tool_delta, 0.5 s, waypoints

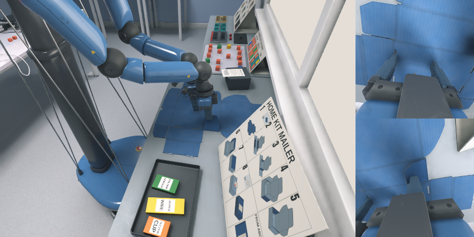R 110 627 695, 17 98 -3, -19 0 -98, 0. L 70 659 839, 18 98 -3, -19 0 -98, 90. Base. Camera 675, -3 67 74, 100 4 0

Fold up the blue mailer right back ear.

R494491523500500500501 L495499515500500500499 B500500500
